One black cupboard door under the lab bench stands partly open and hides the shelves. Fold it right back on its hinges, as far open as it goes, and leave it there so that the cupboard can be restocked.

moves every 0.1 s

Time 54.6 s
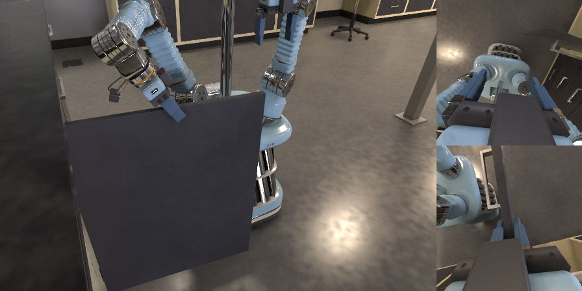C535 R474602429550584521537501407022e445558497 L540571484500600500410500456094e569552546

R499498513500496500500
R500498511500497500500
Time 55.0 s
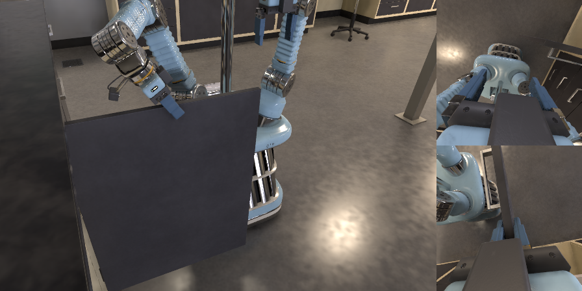C535 R473602432549584523542501409022e446557499 L540571484500600500410500456094e569552546

R503498503
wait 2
R503498504500500500500
R502498505500499500500
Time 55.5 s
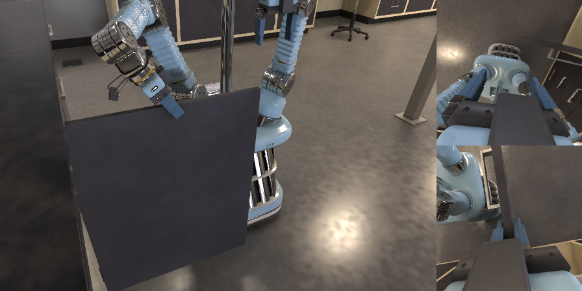C535 R473602432549584523542501409022e446557499 L540571484500600500410500456094e569552546

R501498507500498500500
R500498509500497500500
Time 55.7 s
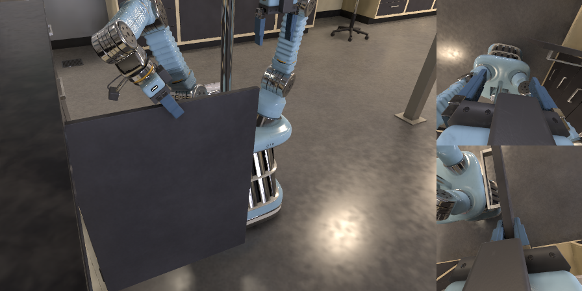C535 R472602433548584524543501410022e446557499 L540571484500600500410500456094e569552546

R500498510500497500500
R500498510500497500500
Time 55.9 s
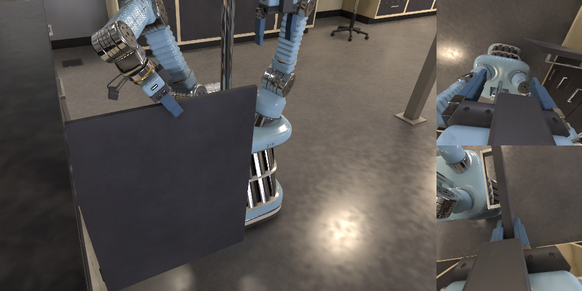C535 R472602435548584525545501411022e446556500 L540571484500600500410500456094e569552546

R500498508500498500500
R501498507500498500500
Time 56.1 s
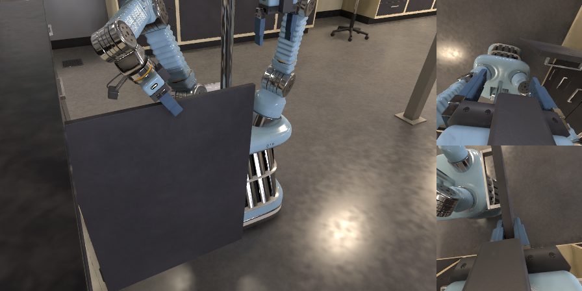C535 R471602436547584526547501412022e447556501 L540571484500600500410500456094e569552546

hold
hold
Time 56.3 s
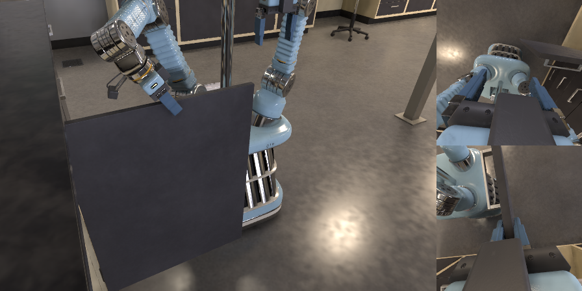C535 R471602437547584526548501412022e447556501 L540571484500600500410500456094e569552546

hold
R502498504
R502498506500499500500
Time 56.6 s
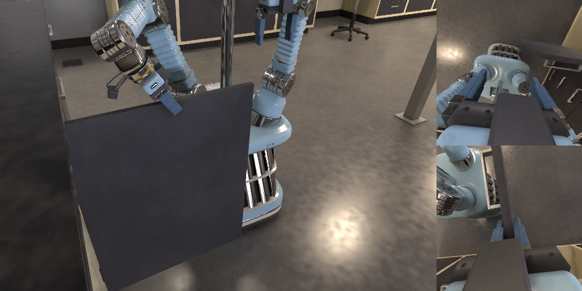C535 R470602437547584527548501412022e447556502 L540571484500600500410500456094e569552546

R500498509500498500500
R499498510500497500500
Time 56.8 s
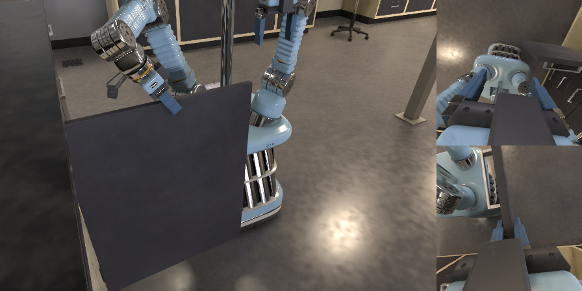C535 R470602438546584527550501413022e447556502 L540571484500600500410500456094e569552546

R499498511500496500500
R499498511500497500500
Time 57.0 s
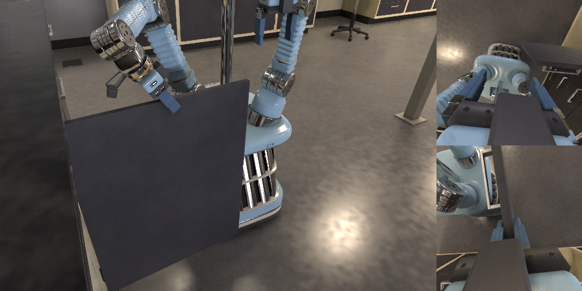C535 R469602440546584529552501415023e447555503 L540571484500600500410500456094e569552546

R499498509500497501500
R500498508
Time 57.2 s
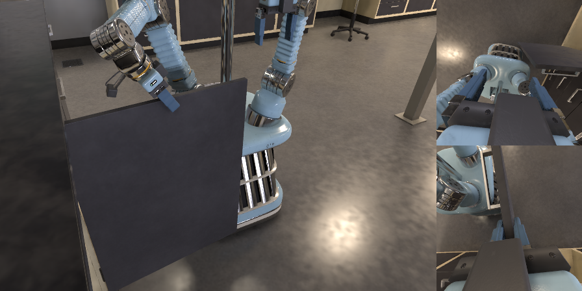C535 R468602441545584530554501416022e447555504 L540571484500600500410500456094e569552546

R502498505500499500500
hold
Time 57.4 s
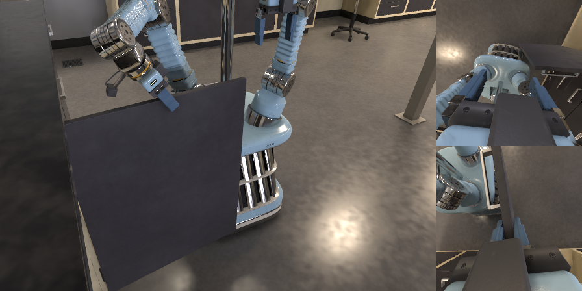C535 R468602442545584530555501416023e448555504 L540571484500600500410500456094e569552546

hold
R503498504
R501498506500499500500
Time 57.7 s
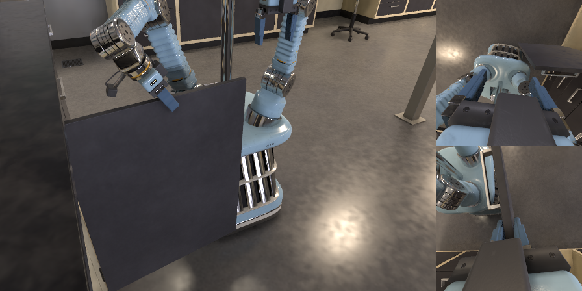C535 R468602442545584530555501416022e448555505 L540571484500600500410500456094e569552546

R500498509500497500500
R499498510500497500500
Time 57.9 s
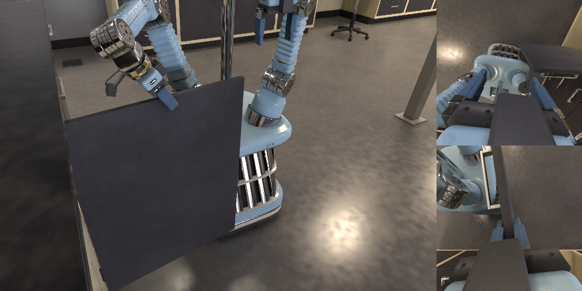C535 R467602444544584531557501418022e448555505 L540571484500600500410500456094e569552546

R498498511500497500500
R498498511500497500500
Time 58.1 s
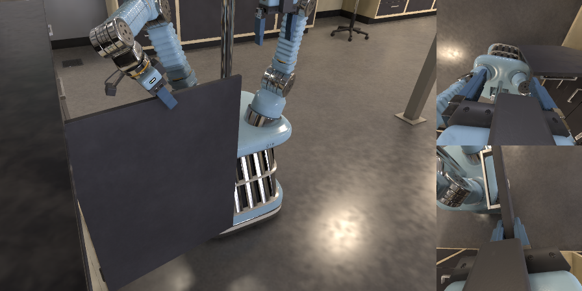C535 R466602445543584532559501419022e448555506 L540571484500600500410500456094e569552546

R499498509500497500500
R500498507
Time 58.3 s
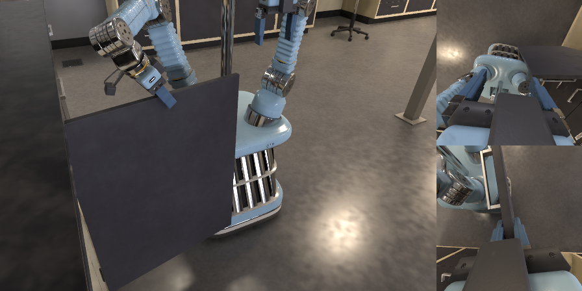C535 R465602446543584533560501420022e448554507 L540571484500600500410500456094e569552546

R501498505500499500500
hold
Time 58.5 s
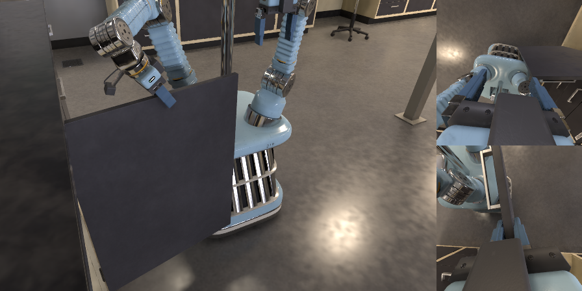C535 R465602447542584533561501421022e448554507 L540571484500600500410500456094e569552546

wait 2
R502498503
R501498505500499500500
R500498506500498500500
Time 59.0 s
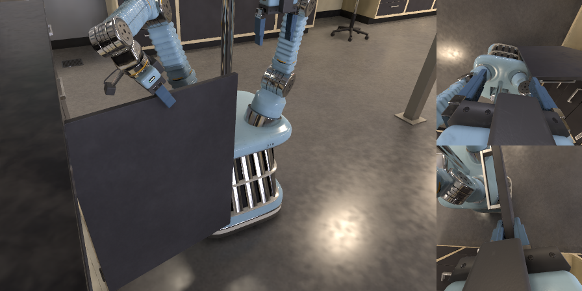C535 R464602447542584534561501421022e448554507 L540571484500600500410500456094e569552546

R499498507500498500500
R499498508500498500500
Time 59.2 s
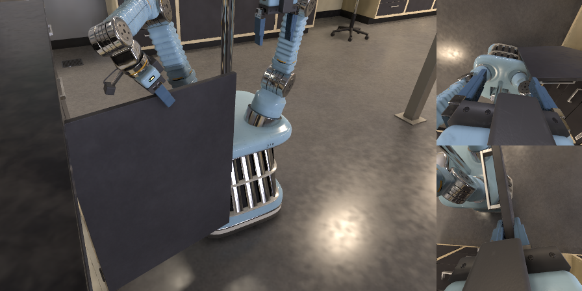C535 R464602448542584534563501422022e449554508 L540571484500600500410500456094e569552546

R499498508500498500500
R498498509500497500500
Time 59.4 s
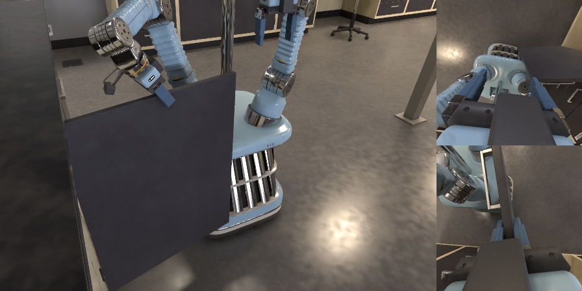C535 R464602448542584534563501422023e449554508 L541571484500600500410500456094e569552546

R497498510
L500498503
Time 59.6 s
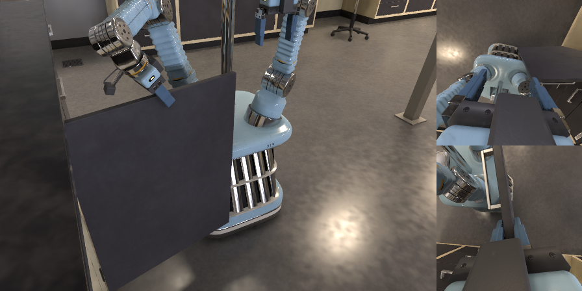C535 R464602448541584534564500423023e449554508 L541571484500600500410500456094e569552546

hold
R497498510500498501504
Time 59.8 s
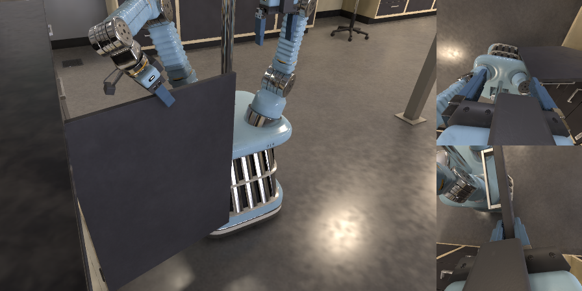C535 R464602448541584534563500423024e449554508 L541571484500600500410500456094e569552547

L500498502
R498498510500498500504
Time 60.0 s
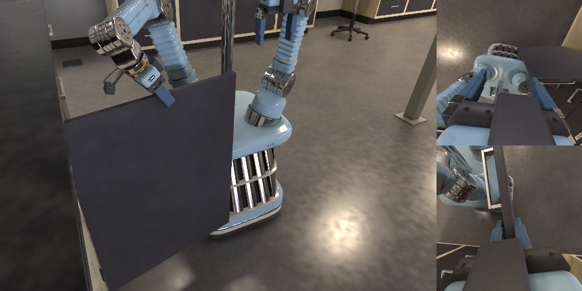C535 R464602448541584534563501423025e449554508 L541571484500600500410500456094e569552547

hold
R498498509500498500504
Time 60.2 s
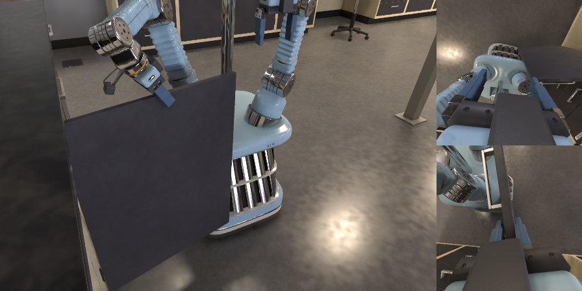C535 R464602448541584534563500423026e449554508 L540571484500600500410500456094e568552547

hold
hold
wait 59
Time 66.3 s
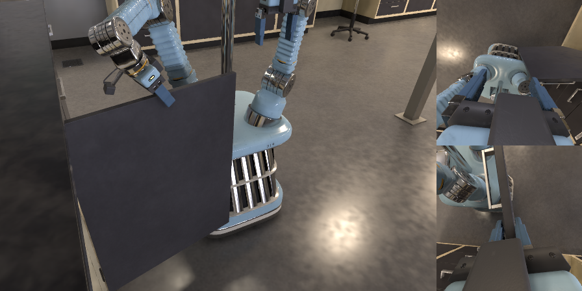C535 R464602448541584534564500423026e449554508 L540571484500600500410500456094e568552547

R498498509501498501507
R499498508501499501515
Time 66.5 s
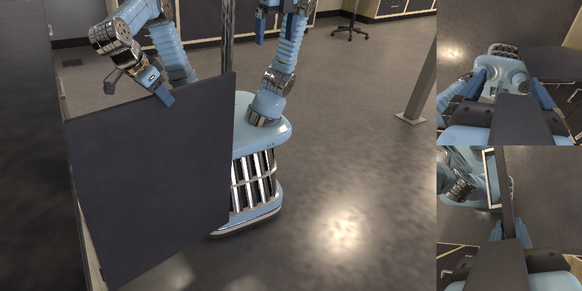C535 R463602449541584535564501423029e449554508 L540571484500600500410500456094e568552546

R500498506
R502499499499500500500
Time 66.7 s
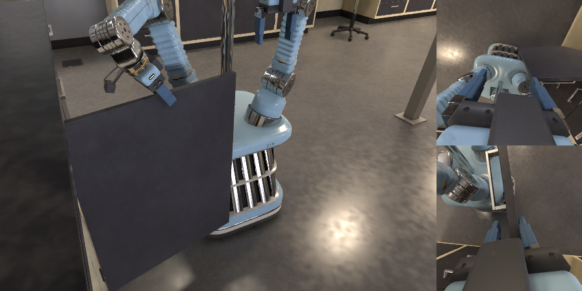C535 R463602450541584535564501423041e449554509 L540570485500600500410500456094e568552546

R502499497
R502498498500501500515
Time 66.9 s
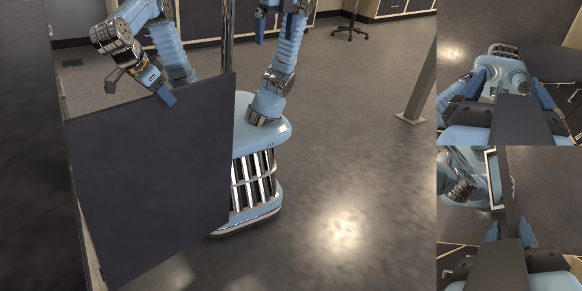C535 R464602450541584535564501423041e449554509 L540570484500600500410500456094e568552546

R502498499
R502498499499501500515
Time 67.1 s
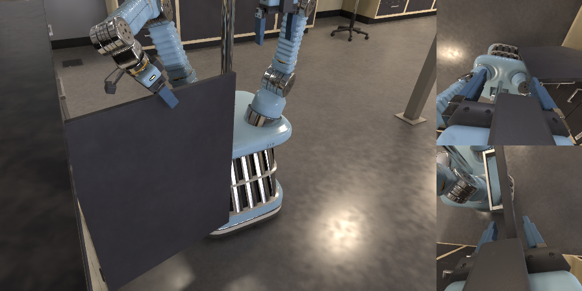C535 R464602449541584535563501423056e449554508 L540570484500600500410500456094e568552546

R501494499
R500489500498501501515
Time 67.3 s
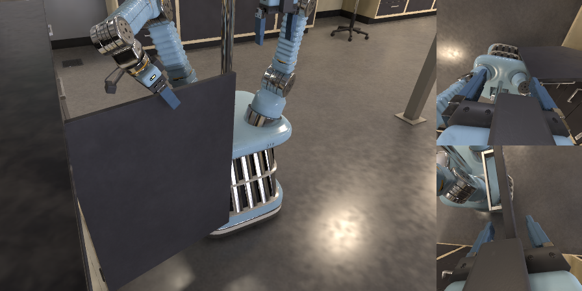C535 R464601449541585534563501422070e449554508 L540570484500600500410500456094e568552546

R500482500497501501500
R500475501495500501510
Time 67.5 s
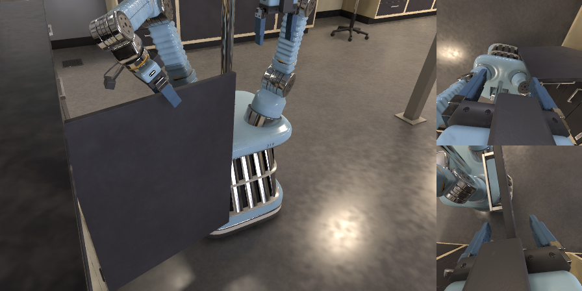C535 R464598449541585532562500422085e449554509 L540570484500600500410500456094e568552546

R500469500493500502500
R500467500493501503500
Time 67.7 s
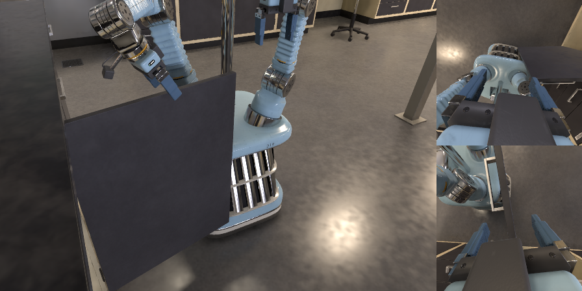C535 R464592448540587528563497422094e450554510 L540570484500600500410500456094e568552546

R499466501492501503500e506497506
R497466502491501503500
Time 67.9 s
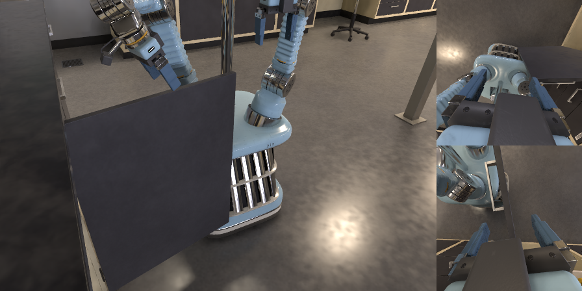C535 R464586448538590523562494422094e450553512 L540570484500600500410500456094e568552546

R495468503490501503500
R493471505490501503500
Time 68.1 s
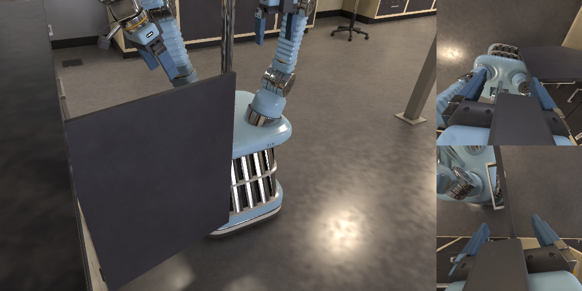C535 R463579449536592517562490422094e452553513 L540570484500600500410500456094e568552546

R491474507491501503500e496501511
R489477509491501503500e489502513
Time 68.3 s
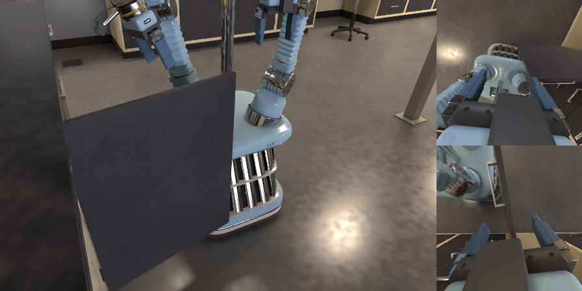C535 R461574450534594510561486422094e451552516 L541570484500600500410500456094e568552546

R487482510492501502500e491502514
R486485512492501502500
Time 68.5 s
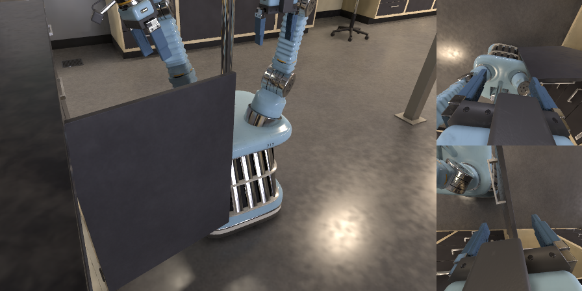C535 R458570451533594504561482423094e449553519 L540570484500600500410500456094e568552546

R487488512493500502500
R488489511494500502500
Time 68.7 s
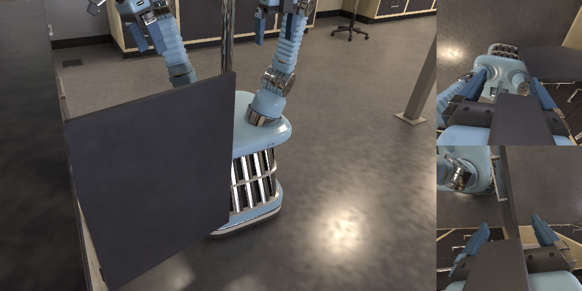C535 R455568454531595499561479424094e449553522 L540570484500600500410500456094e568552546

R490493509496500502500
R493495507
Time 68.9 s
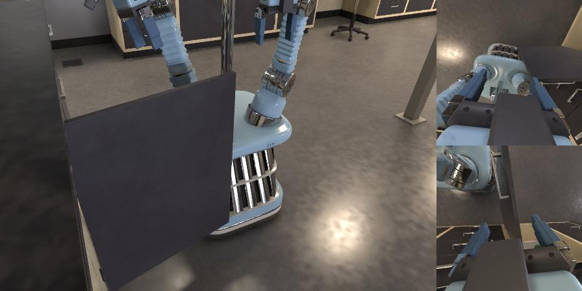C535 R453567455530595496561477424094e450553524 L540570484500600500410500456094e568552546

R497497504499500501500
R499498502
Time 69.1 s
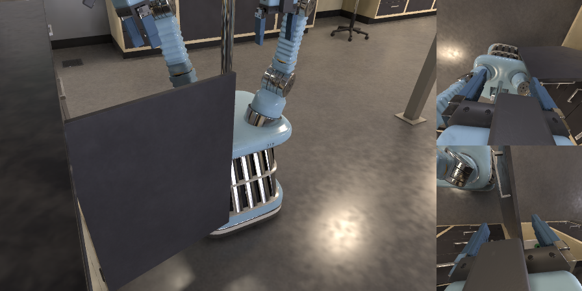C535 R452566456530595495561477424094e450553525 L540571484500600500410500456094e568552546

hold
hold
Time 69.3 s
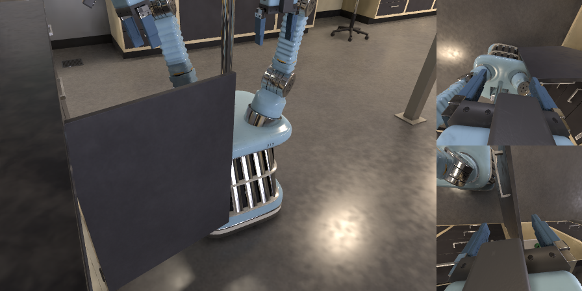C535 R452566456529595495561477424094e450553525 L540571484500600500410500456094e568552546

hold
hold
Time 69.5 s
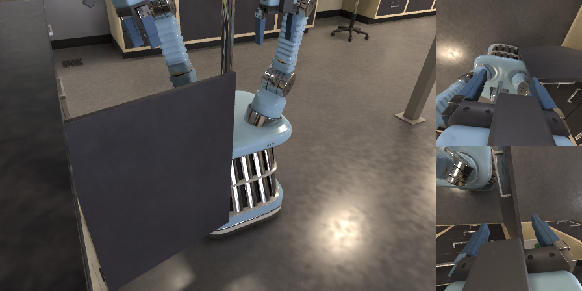C535 R452566456529595495561477424094e450553525 L540571484500600500410500456094e568552546

hold
hold
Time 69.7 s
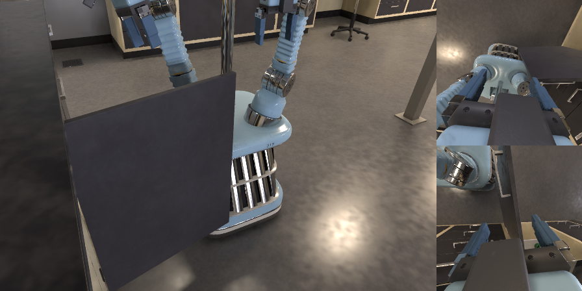C535 R452566456529595495561477424094e450553525 L540570484500600500410500456094e568552546

hold
hold
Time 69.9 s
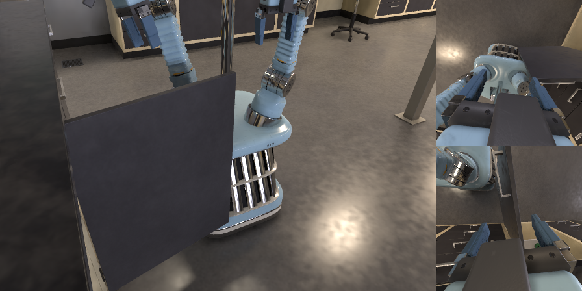C535 R452566456529595495561477424094e450553525 L540570484500600500410500456094e568552546

done
